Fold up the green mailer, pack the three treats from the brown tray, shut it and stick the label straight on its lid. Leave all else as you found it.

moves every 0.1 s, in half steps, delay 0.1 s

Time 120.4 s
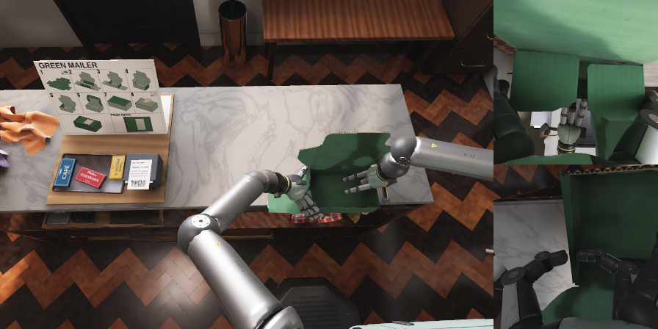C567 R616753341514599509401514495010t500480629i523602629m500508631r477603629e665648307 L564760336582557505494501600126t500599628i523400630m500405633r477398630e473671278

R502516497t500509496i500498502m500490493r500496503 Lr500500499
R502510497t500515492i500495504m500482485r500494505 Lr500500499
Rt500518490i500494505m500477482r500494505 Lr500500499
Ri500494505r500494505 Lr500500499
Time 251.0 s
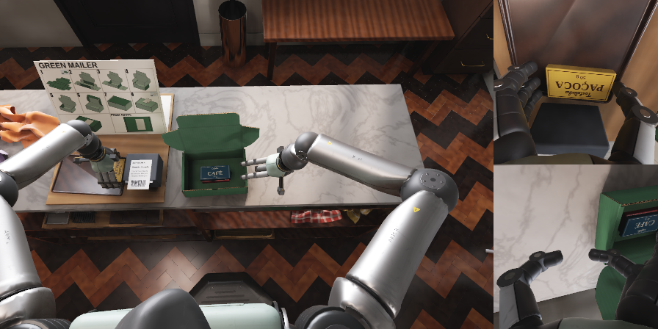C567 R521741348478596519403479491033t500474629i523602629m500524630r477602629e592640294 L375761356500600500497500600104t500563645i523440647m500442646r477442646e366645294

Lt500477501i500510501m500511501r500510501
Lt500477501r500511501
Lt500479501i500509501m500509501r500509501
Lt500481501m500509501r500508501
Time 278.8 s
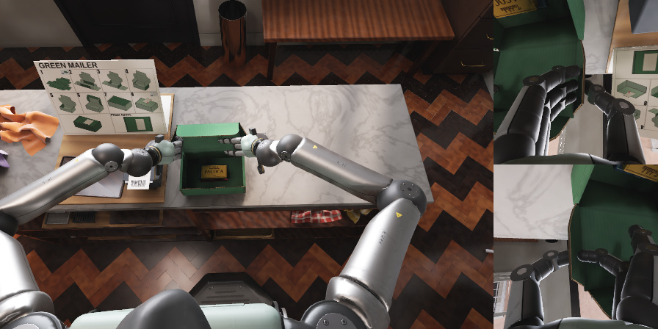C567 R500729374472575560408496461003t500490629i523578645m500510630r477588641e586658295 L438726367520575563404504526002t500516644i523496644m500496646r477495646e357664282

Rt500487501i500516491m500511501r500511492 Lt500515500i500484502m500483500r500479500
Rt500488500i500513492m500512501r500509493 Lt500514501i500483502m500482501r500481501
Rt500488500m500511501 Li500486501m500486500r500487501
Ri500510491r500505496
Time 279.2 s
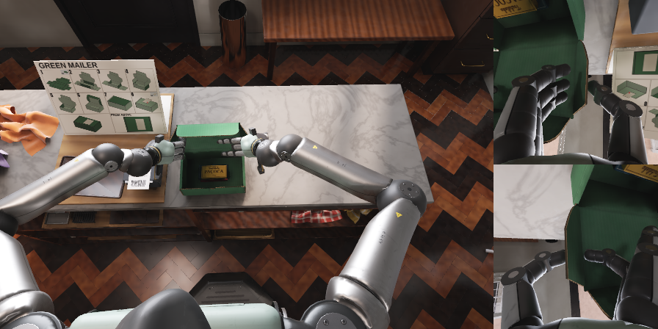C567 R500729374472575560408496461024t500479629i523592638m500520631r477594636e586658295 L438726367520575563404504526029t500528645i523481646m500481646r477478646e357664282

Rm500504500r500507494 Lt500501500
Lt500499500m500498500
Rt500499500i500506495 Lt500498500
Lt500497500
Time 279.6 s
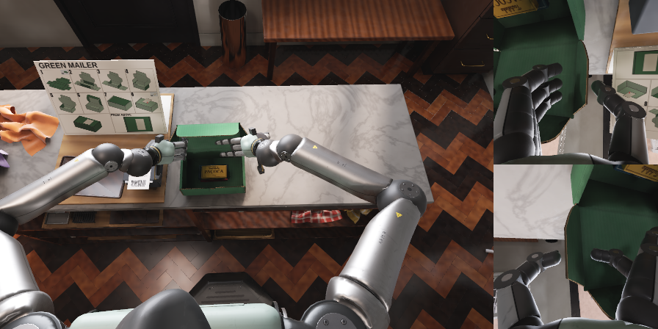C567 R500729374472575560408496461039t500471629i523597634m500527631r477601631e586658295 L438726367520575563404504526041t500532645i523473647m500473646r477473647e357664282

Ri500505496r500503497 Lt500498500
Rt500501500 Lt500499500i500499500m500499500r500499500
R505486487t500497500m500503499 L498484485t500504500i500496500m500495500r500495500
R512466472t500495502m500506501 L492462467500502500500t500505500i500495500m500494500
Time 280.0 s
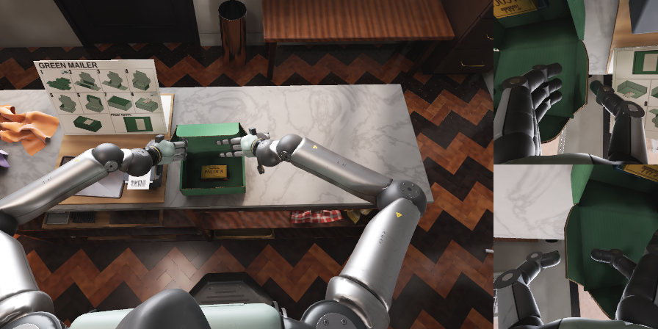C567 R500729374472575560408496461039t500471629i523601630m500527631r477601631e586658295 L438726367520575563404504526040t500530645i523472647m500473646r477472647e357663282

R519452460502498501500 L487448455r500495500
R523448453e534468478 L485448451500502500500i500497500
R517460464500498500500e523476486 L488462465
R507482485e507490497 L496484484
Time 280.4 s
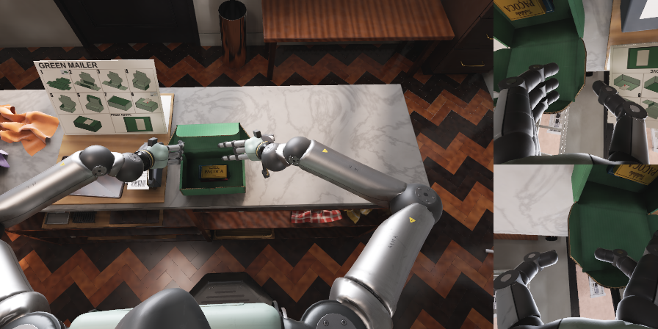C567 R503720366471574560408496460049t500467630i523601630m500533632r477601631e593653291 L436716358521575563404504527049t500534645i523468647m500467646r477467647e352659279

Rt500499500 L499498497
hold
hold
hold
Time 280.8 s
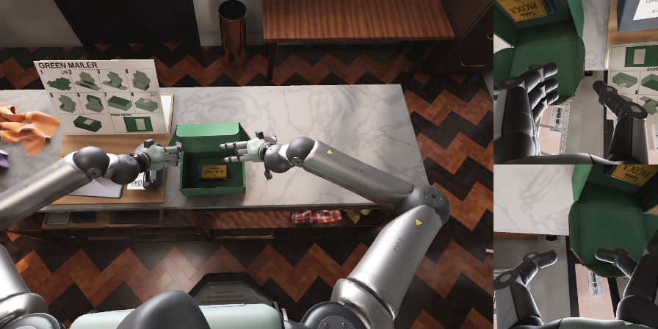C567 R504718365471575559408496460050t500465631i523601630m500533632r477601631e594651291 L435715357521575563404505527050t500534645i523467647m500467646r477467646e352658278

R501496494
R501496494 L501496494
L500496496
hold
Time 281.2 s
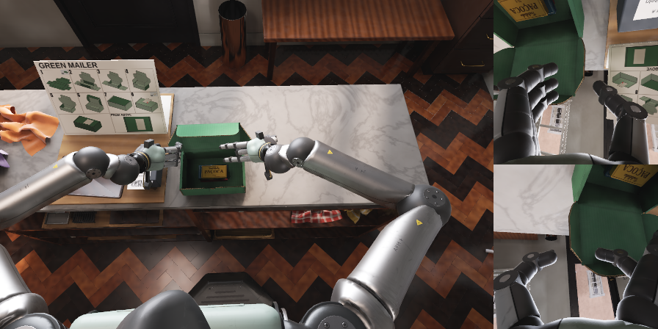C567 R504717364471575560408496460050t500465631i523601630m500533632r477601631e594651290 L435714356521575563404504528050t500534645i523467647m500467646r477467646e351658278

hold
hold
Lt500501500i500499500r500499500
Lt500507502i500487502m500493502r500487502
Lt500521504i500465500m500479504r500469502
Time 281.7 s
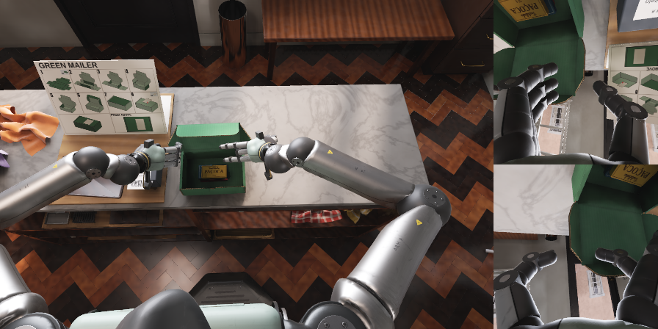C567 R504718364471575559408496460050t500465631i523601630m500533632r477601631e594651290 L435714356521575563404504528050t500535645i523467647m500467646r477466647e351658278

Lt500531502i500446492m500469502r500450495
Lt500535498i500446483m500467498r500450487
Lt500524497i500462483m500477496r500460481
Lt500514497m500487497r500478486
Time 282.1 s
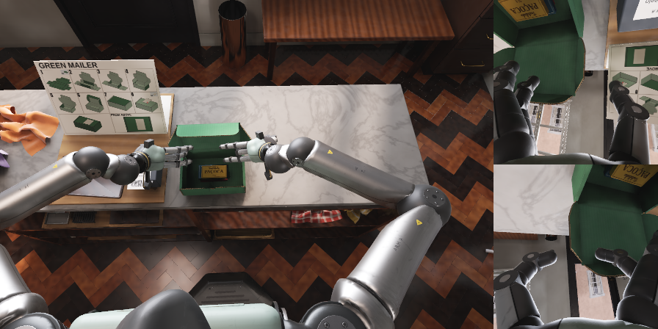C567 R504718364471575559408496460050t500465631i523601630m500533632r477601631e594651290 L435714356521575563404504528112t500564648i523412639m500435649r477415642e351658278

Lt500508498i500490493r500487490
hold
R506496494496504502500 L489498496495494497500t500500499m500503500
R532496486478520513500 L450502486473472479500t500495499m500507500
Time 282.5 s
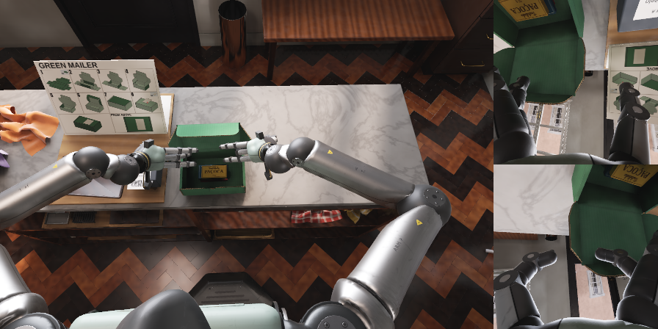C567 R504718364471575559408496460050t500465631i523601630m500533632r477601631e594651290 L435714356521575562404505527126t500575645i523399630m500426646r477398630e351658278

R557494476463536522500 L409504476451450461500t500491499m500510500
R567492470457544525500 L392508466439438454500t500490500m500510500
R567490470455544524500 L402506469440438460500t500490500m500510500
R569492471455544524500 L433498502444438480500t500491500m500511500e520458540
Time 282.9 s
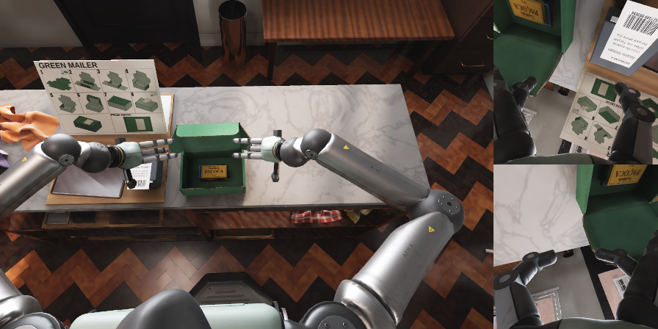C567 R518716358472586543404471495050t500465631i523601630m500533632r477601631e600648285 L414716350525589538410536476107t500564645i523399631m500439647r477398629e345654271

R562494481455546520500 L467492536449442504500m500511500e564430599
R547498514455550506500e465478542 L484490554450444517500t500494500m500511500e596416620
R528496543455552489500e424456585 L486492555452446518500t500494500m500511499e614414610
R512492547459548483500e409440590 L481492547459452515500t500493499m500512494e621418594
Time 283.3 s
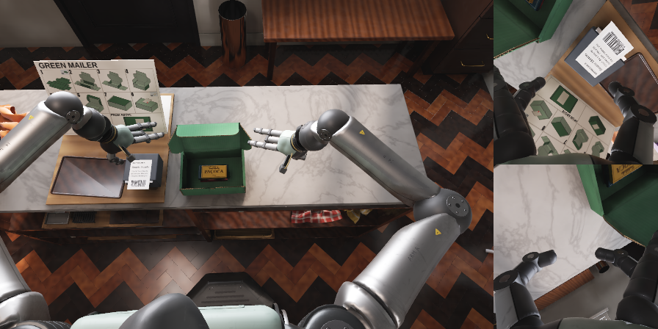C567 R528716358476594525412468535050t500465631i523601630m500533632r477601631e599645287 L408715358511599513426517435090t500558645i523399631m500450647r477398629e356642286

R505490538466542482500e406438579 L477492535464458513500t500492499m500512490e627428576
R506488529470536484500e404444566 L484492527472466511500t500491500m500511487e632450563
R509488528472536485500e394450560 L516496528486480508500t500491497m500504493e622474550
R514492532472534485500e383460556 L545508527t500491494m500503494e594500533
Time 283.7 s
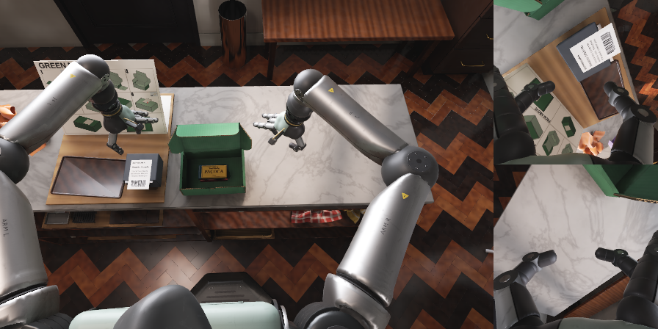C567 R530715367492600504426492566050t500465631i523601630m500533632r477601631e580633303 L405714366502599489448492415066t500550645i523399631m500465636r477398629e382627303

R511494532472534488500e363472553 L559518526t500491491e585508525
R474504536482522491500e358488543 L569526529500500500500t500491489e604516525
R430520539496508495500e355506532 L582528535t500495493e633536524
R407530538e349524522 L588528525t500497495e620540514
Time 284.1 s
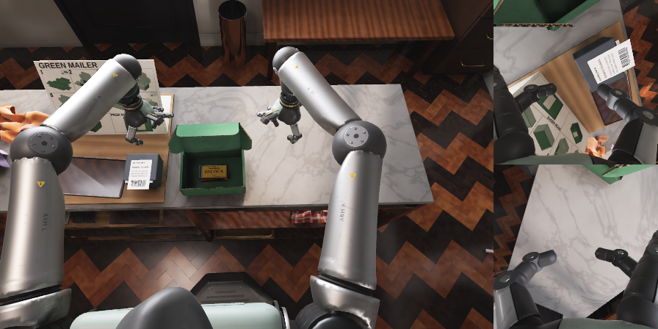C567 R528715375498599488441509580050t500465631i523601630m500533632r477601631e554626313 L419719373502599488449491415053t500538636i523399631m500467632r477398629e402626309

R403530533e343546509 L587526506t500498496
R405526515e368552498 L574518489504500500500t500499502i500499499m500504499r500501501
R408524494e409542492 L564508478t500502503m500500501r500499500
R423518477e463510496 L549502473507500500500t500499500m500500501
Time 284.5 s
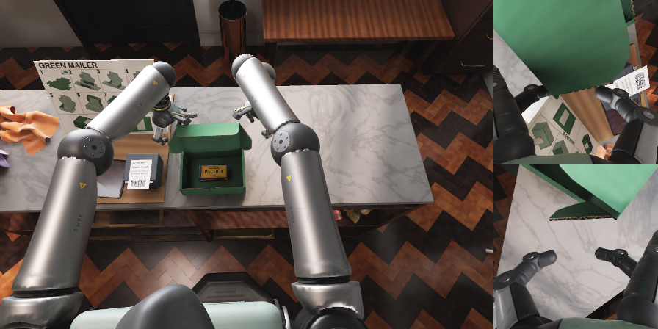C567 R507722381499599488441509580050t500465631i523601630m500533632r477601631e524633316 L437724376501599490449492415049t500535632i523399631m500468632r477398629e419632311

R435508468504500500500e500486500 L545500471512500500500t500499498i500498498
R449500465509500501500 L531496479510500499500t500498496m500499500
R460494469512500503500 Lt500499497i500497497
R476498478508500502500 Lt500499497
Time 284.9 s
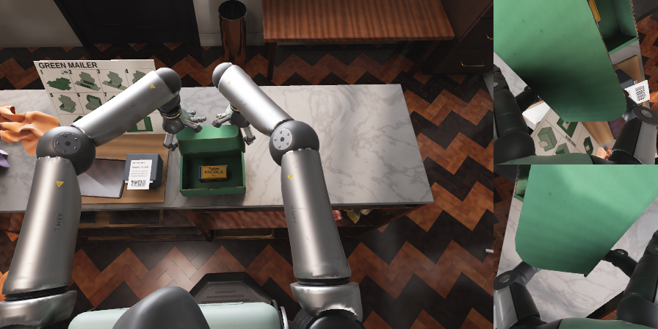C567 R493724376499600493440506580050t500465631i523601630m500533632r477601631e524630315 L445724372502600496449497414050t500535631i523400631m500467633r477398630e412628310

L502498497
R498498496502500501500
hold
Lt500499500
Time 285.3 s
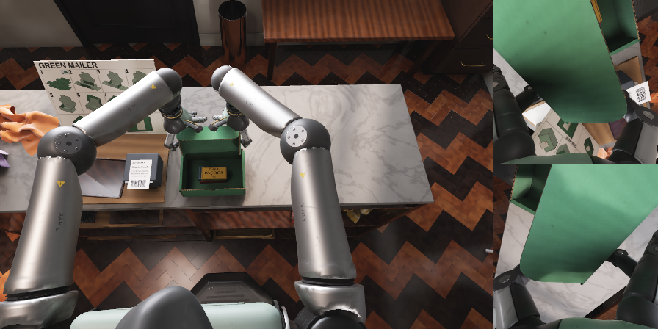C567 R491724375499600496440503580051t500465631i523601630m500533632r477601631e529628316 L445724372502600496448497414050t500535629i523400631m500467632r477398630e412629310

hold
Lt500499501
Rt500501499
L498500496
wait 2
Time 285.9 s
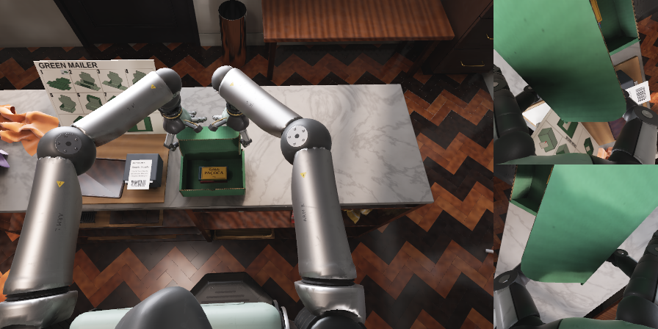C567 R491724375498600496440502580050t500465630i523601630m500533632r477601631e529628316 L445724372502600496448497414050t500535630i523400631m500467632r477398630e412629310

Lt500499501
hold
R499500490503500499500t500501500 L499500490503498502500
R497502475509500501500 L498502476509498501500
R497506463517500503500 L498504464517498499500
R498508457526500507500t500500501 L500508458528500496500
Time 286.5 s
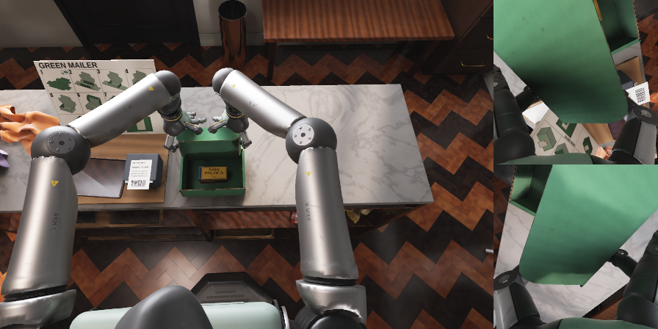C567 R491724373498600499440500580050t500466630i523601630m500533632r477601631e534627316 L445725370501600498449499414049t500534631i523400631m500467632r477398630e407628310

R500512453536498510500 L500512453538502495500t500501500
R502518450541498513500 L500516449543502491500
R503526448541496517500 L503520448543504486500
R504530451540492519500e585528474 L505528449543506486500m500502499e425528469
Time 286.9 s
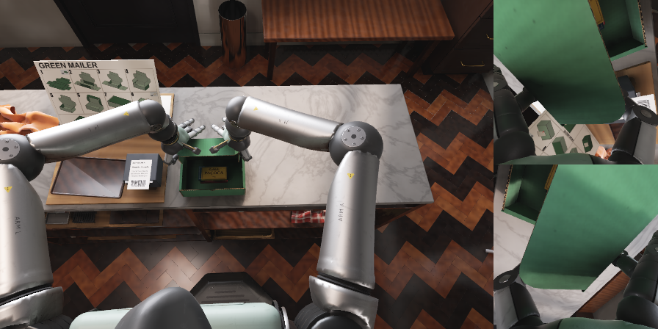C567 R491727364492597523440476577050t500465630i523601630m500533632r477601631e556628313 L445727362505597525449524417051t500534631i523400631m500466632r477398630e385628305

R503532455539492516500e568534476 L504532454539508489500
R502532462537492515500m500499500e558542477 L506534459537510489500
R502534466536492514500 L504536463536510491500
R500532472535492512500 L504536470536510494500m500502500
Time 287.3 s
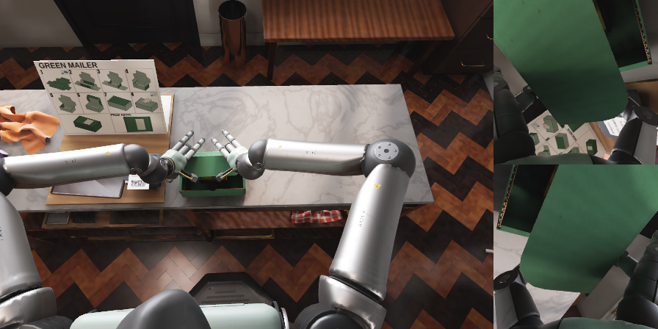C567 R491734355478584550441448562051t500465631i523601630m500534632r477601631e572635307 L446733353516584552449552432051t500535631i523400631m500466632r477399630e370635298

R498532476535492507500e537566473 L505538473535508496500e468568472
R498530480534496506500e526572476 L503536479533504499500t500499499e478572475
R501524487527498505500m500499500e513560482 L498528487528502500500e493558484
R504514493516500500500t500501499e503534490 L497518493517502503500e499532495
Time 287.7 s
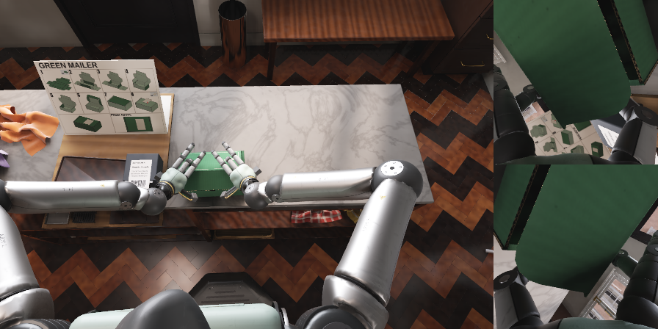C567 R491740350470567568442431544051t500465631i523601630m500533632r477601631e580648302 L447740348521567571448569450051t500535631i523400631m500467632r477399630e363648292

hold
hold
Lt500499500m500503500
hold
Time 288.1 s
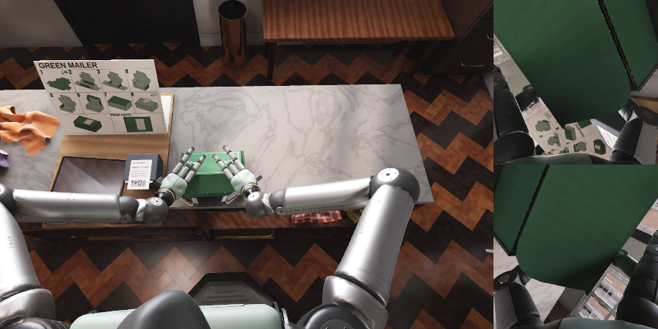C567 R491742350471562572442428539051t500465630i523601630m500533632r477601631e581652301 L446742347521562575447572455051t500535630i523400631m500466632r477399630e363652291

Rt500502499 L499502497
L483492494e477506479
L461478488e447506452
L461468479490498497500e446502447
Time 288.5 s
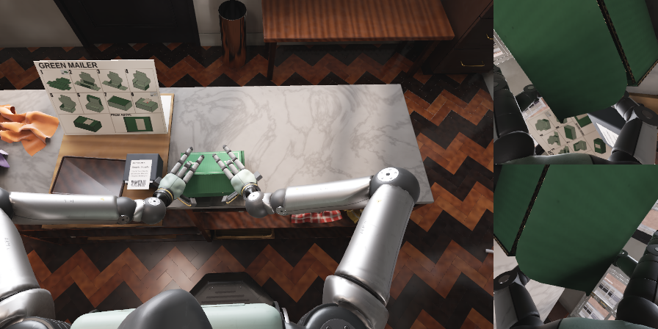C567 R491742350470562572443428539050t500466630i523601630m500533632r477601631e581652301 L442740346521563575447572455049t500534630i523400631m500468632r477399630e357653286

Rt500501500 L481466470480494495500m500501500e466490468
L496466467473492495500m500499500e490480494
R503500499t500501501 L502462466466490494500m500498500e508466514
R503498499m500498500e507508492 L501458463462488493500t500501500e516454528
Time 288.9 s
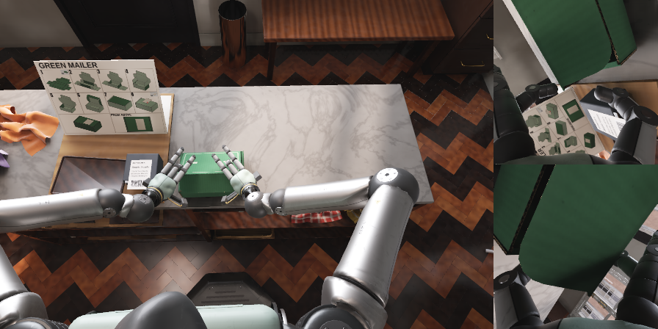C567 R491742350470562572443428539050t500466630i523601630m500534632r477601631e581652301 L440734340521573565452566442048t500534630i523400631m500469632r477399630e352651281

R503494499e513512489 L516468473472490497500
R503492499e511512490 L548488489486494501500
R502494501 L573500499
L581502504
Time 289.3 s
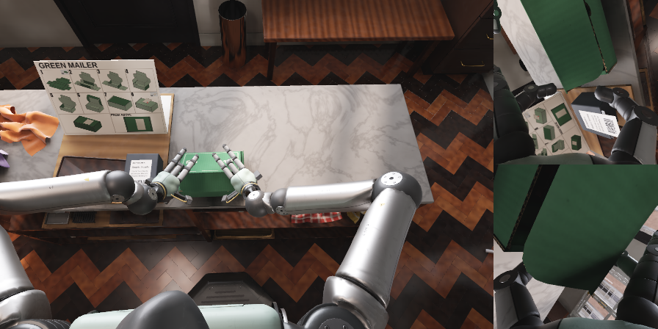C567 R491741350470562572442428539050t500466631i523601630m500534633r477601631e583654299 L446729335519582554457556429050t500535630i523400631m500467632r477399630e359645289

L559510507
R499498497m500497499 L525520513
R499498495497498498500 L503522518
R500498493489496496500 L497516521t500500501
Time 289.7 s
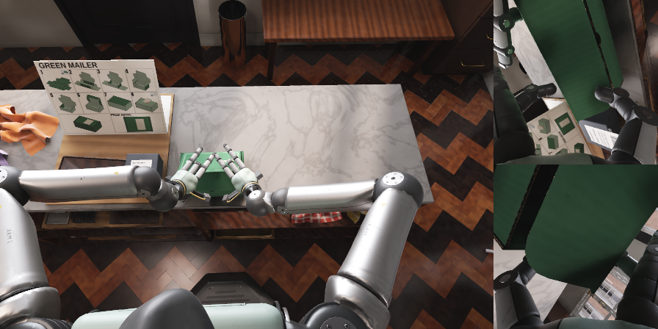C567 R492741351470563572442428539050t500466631i523601630m500534633r477601631e583654299 L457733338518583553457555429050t500535630i523400631m500467632r477399630e371647298

R502496492484496492500t500500499 L496514519
R507496492480496490500 L497518517e498506499
R510500492480496490500 L496520514e498506499
R508502491482496491500 L497520510i500498498e501510498
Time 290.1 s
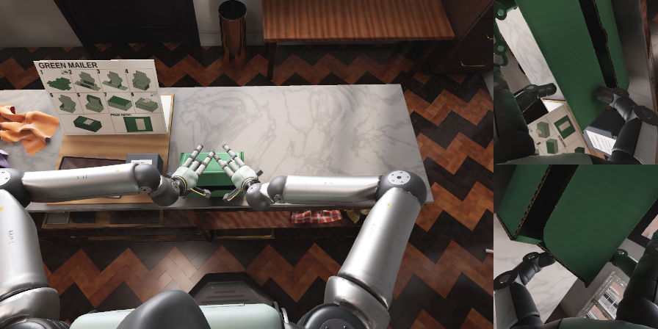C567 R493741349472573563437437545050t500466630i523601631m500533632r477601631e584652299 L456737343519583553457556429050t500535630i523399631m500467632r477399630e371649297

R505508487482496491500i500502498m500497499 L498524503i500498498e498514499
R505514484480496490500 L500526500e501516498
R507518485480496490500 L500524496i500498498e501514498
R508520484480496490500i500503497 L500520493i500496497
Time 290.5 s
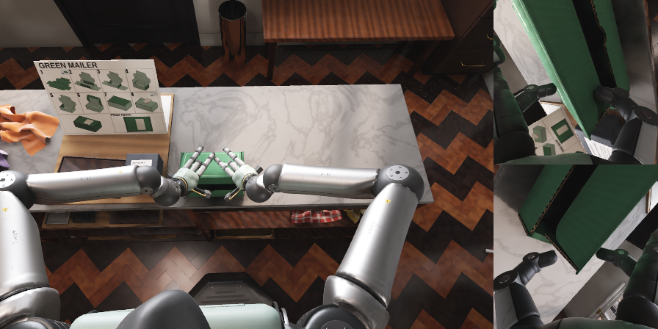C567 R494743347475582551432448551050t500466630i523601631m500534632r477601631e581649301 L456742343519583553457556429050t500535631i523400631m500467632r477399630e372652297

R509518485480496490500m500496499 L501514491t500499500
R507514488482496491500 L501506491i500497497
R505510491486496492500m500495499 L501500491i500499499
R503504495 Lt500498499
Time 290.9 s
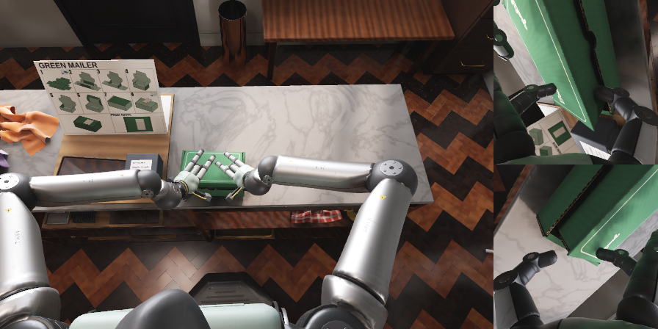C567 R496747344479590538428459556051t500466630i523601631m500534632r477601631e578647303 L456745342519583553457556429051t500536631i523397629m500467632r477399630e372654296

hold
L500498500
hold
Rm500496500
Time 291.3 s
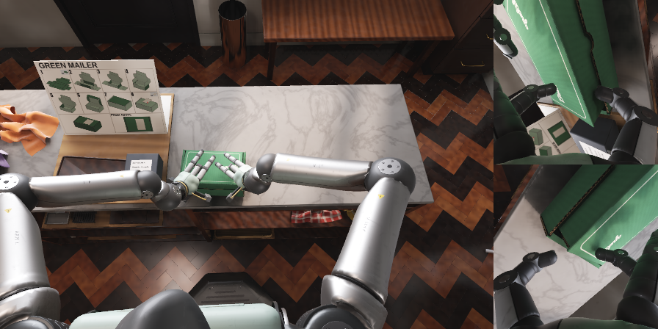C567 R496747344480591537427461556049t500466630i523601631m500533631r477601631e577647304 L456745342519583553457556429050t500535631i523397629m500467632r477399630e371654296

R499502497 L498494496
R500512493 L489474484
R499522490 L477454472
R499524490m500497500 L464448471
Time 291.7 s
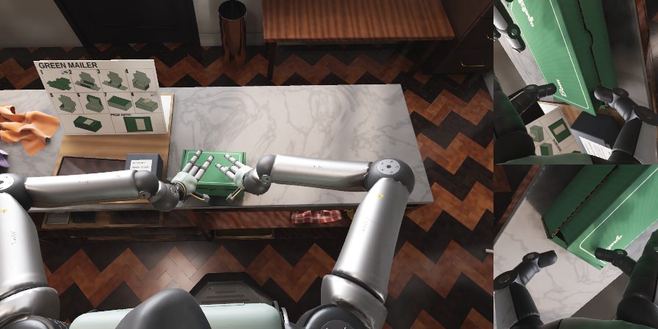C567 R496749343480591537427461556049t500466630i523601631m500532632r477601631e577648304 L454741340519582553457556429049t500534630i523397629m500467632r477399630e370653296

R499522490 L450452475t500501500e454464472
R498520492t500500501 L444456476e449466465
R499518495m500498501 L448462478e448474462
R499510497 L468476488e470486475
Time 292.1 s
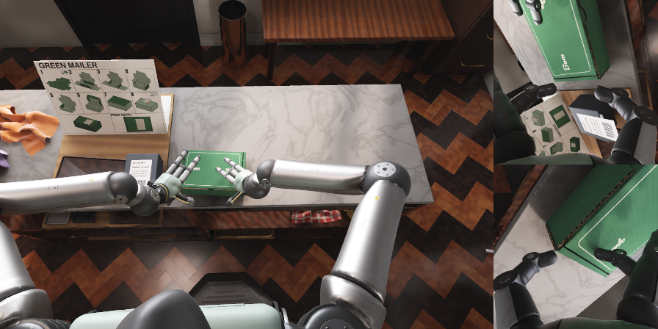C567 R496754342480591537427461556048t500466630i523601631m500532632r477601631e576651304 L443731334519582554457556429050t500534630i523397629m500467632r477399630e360646289

R499496497 L491492495e494496494
R508470495 Le502498504
R515444495m500501500e518462497
R517428494m500502500e522454495 L501498498
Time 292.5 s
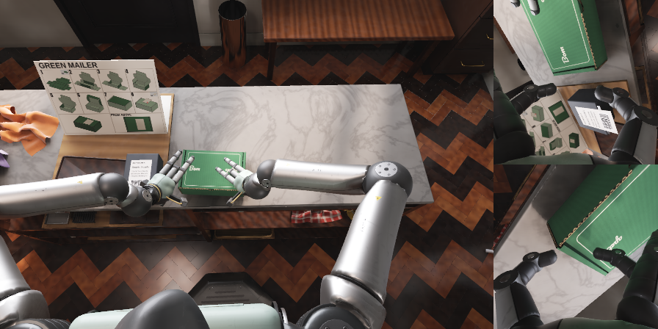C567 R497750341480591537427461556047t500466631i523601631m500530632r477601631e577650304 L441729334519582553457556429050t500535630i523397629m500467632r477399630e356644286

R514432492e520460493
R508460495m500502500
R501486498
hold
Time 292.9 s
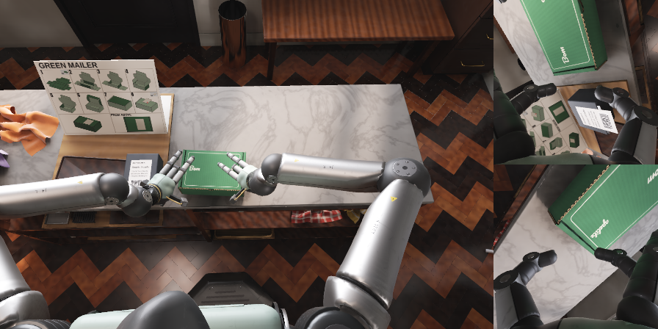C567 R499740340480591537427461556049t500466631i523601631m500532632r477601631e581642302 L441729333519582553457556429050t500535630i523397629m500467632r477399630e356644286

hold
hold
hold
R501498498 L501498498
R500500500
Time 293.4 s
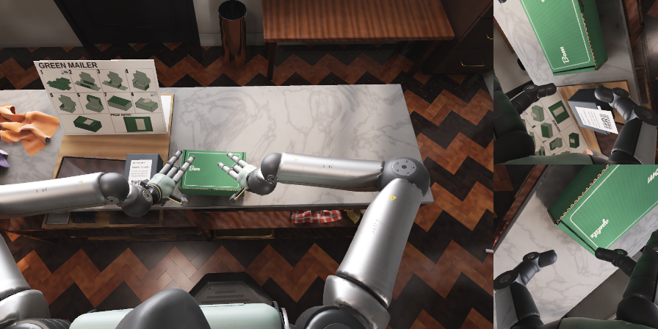C567 R499740340480591537427461556050t500466631i523601631m500533632r477601631e581642302 L441729334519583553457556429050t500535630i523397629m500467632r477399630e356644286

hold
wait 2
Lt500500501i500501501
Lt500506506i500505504m500494505r500503502
Lt500518514i500514511m500481513r500513509
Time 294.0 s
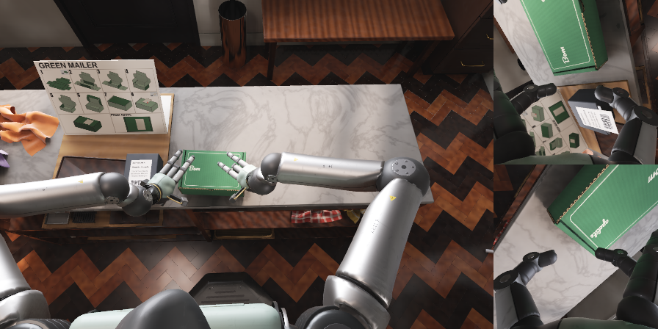C567 R499740341480591537427461556050t500466631i523601631m500533632r477601631e581642302 L441729334519582553457556429050t500535630i523397629m500467632r477399630e356644286

Lt500532515i500522515m500470515r500522514
Lt500531511i500524514m500467510r500518511
Lt500524503i500518509r500510505
Lt500514499m500489500r500502500
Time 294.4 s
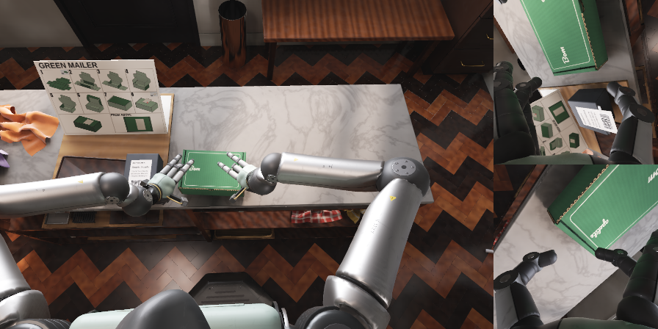C567 R499740341480591537427461556050t500466631i523601631m500533632r477601631e581642302 L441729334519582553457556429105t500561646i523416642m500438647r477420646e356644286

Lt500507498m500496499
Lr500496497
Rt500502498i500502498m500498498r500502498 L498498496503500499500t500499500i500503501m500501500r500501498
R500494504499496502500t500505498m500495498 L489502491509496496500t500495500i500506501m500505500r500504498
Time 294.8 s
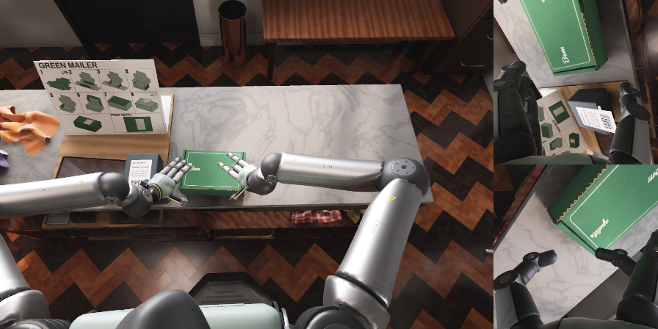C567 R499740341480591537427461556050t500466631i523601631m500533632r477601631e581642302 L441729334519582553457556429126t500574645i523425646m500427647r477427649e356644286

R498492508499492502500 L480508486516492493500t500491500i500510500m500509500r500508498
R498490508499490502500m500496499 L475510483519492492500t500489500i500511500m500510500r500508498e460538443
R499492509498490499500m500495500 L474508485520492493500t500490499i500510499m500511499r500508498e457542435
R500492512498490499500t500505500m500495500 L477510484520492493500t500492499i500510499m500511499r500509499e459546429
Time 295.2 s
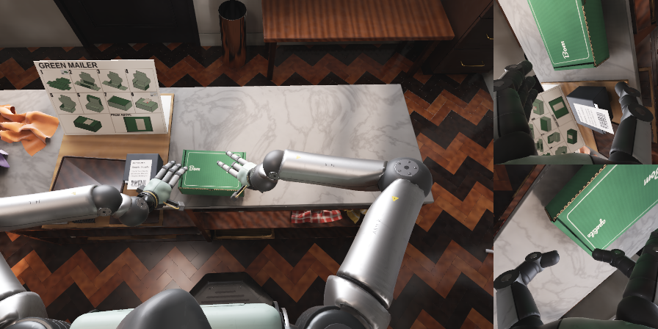C567 R499739342477591535424461553041t500470629i523600631m500529630r477600631e582642302 L437731332519576562462564433114t500567646i523435647m500435647r477435647e349649278

R497492510499490502500t500506500m500495500 L476508486517492494500t500494500i500510500m500511500r500509500e467544431
R499492509499490502500t500505500m500495500 L476508486517492494500t500494500i500511500m500511500r500510500e477542442
R501492510499490502500m500495500 L478506487519492492500t500494500i500511500m500511500r500511500e487540455
R500492512499492502500t500502500m500495500 L475506487517490494500t500493500i500512500m500512500r500512500e497544466
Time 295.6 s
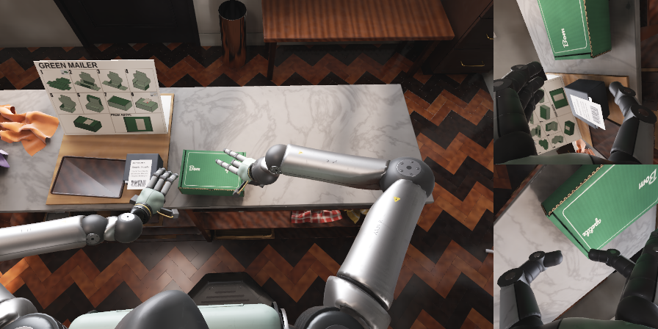C567 R498737345475591532421461547031t500474629i523600631m500523630r477600631e582640301 L432733329518567572470574439093t500559645i523447647m500448647r477446647e342658264

R502492513499492502500t500503500m500495500 L475508487519490495500t500492499i500512500m500512500r500512500e504548474
R500494512497492501500t500503500m500495500 L477508488519492495500t500491499i500512500m500512500r500512500e510548480
R500492512497492501500t500504500m500495500 L478508489520492493500t500491500i500512500m500512500r500512500e510546480
R500490512499488502500t500504500m500495500 L473510486523490493500t500490500i500512500m500512500r500512500e514552473
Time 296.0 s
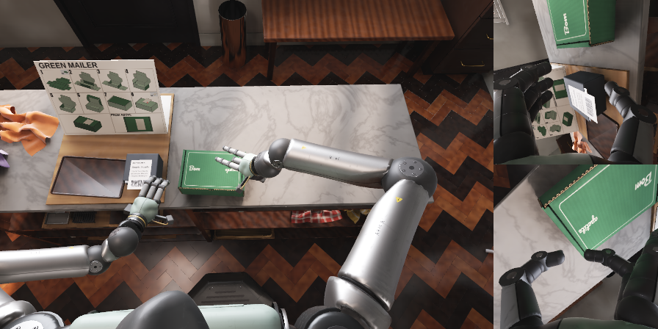C567 R498736348472591529418461542023t500477629i523600631m500518630r477600631e582640301 L426735327515557581477581447072t500551645i523461647m500462647r477459647e342667257

R500486516499482502500t500504500m500495500 L455516478534484490500t500490500i500505500m500505500r500511500e518566462
R498484522497480501500t500504499m500495500 L441522469543478486500t500490500i500505500m500505500r500505500e524574456
R497482524496480502500t500504499m500495500 L441522467542478488500t500490500i500504500r500504500e526570453
R498484522496482502500t500505499m500495500 L450518470537482489500t500489500e526562445
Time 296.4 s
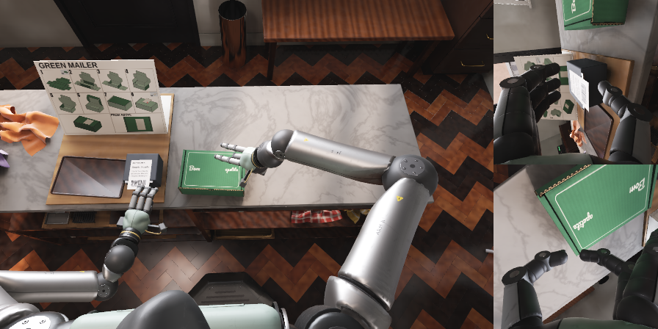C567 R498734352468592524414461533014t500481629i523600631m500512630r477600631e582638302 L416738323509536593489593465052t500541645i523470647m500471647r477471647e345680249

R499486521497484501500t500504500m500495500 L458516473534484490500t500498500i500501500e525560427
R499484521497482501500t500504500m500495500 L462518475529484490500t500491498i500505499m500506499r500506499e527558416
R498482527496478502500t500504500 L475518487517490494500t500498500i500501500m500501500r500501500e522538443
R498480534496474502500t500505500 L492520502t500495500e515520479
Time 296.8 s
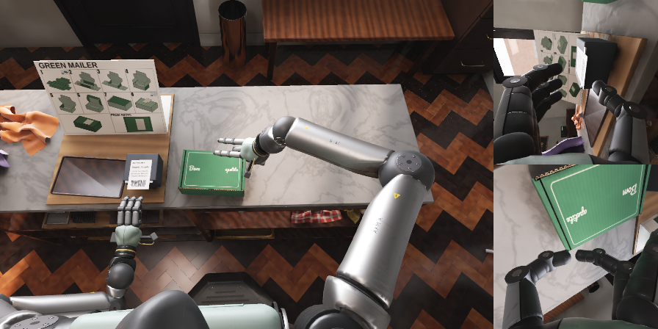C567 R497730357464592517410461521004t500485629i523600631m500506631r477600631e579636303 L406742317499512599499599488042t500533645i523473646m500474646r477474647e350692234

R497480540496470502500t500505500 L497520512t500495500i500502500m500501500r500501500e513514494
R496482537496472502500t500505500 L498518511500500500500t500486497i500506499m500506499r500506499e509512496
R497486524496482502500t500505500 L500510504t500499500i500499500m500499500r500499500e507508497
Rt500500499 L501502498
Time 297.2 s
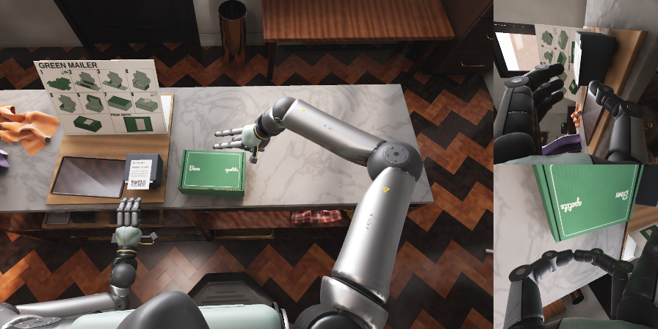C567 R497726365460591506409460504000t500489629i523600631m500505631r477600631e572633307 L404746319497509600500600491033t500527644i523476646m500476646r477476646e352696230

R503496495t500504497i500501499m500492496r500501499
Rt500509494i500499501m500484490r500499501
Rt500514490i500496504m500478483r500496504
Rt500515489i500493505m500478482r500494505
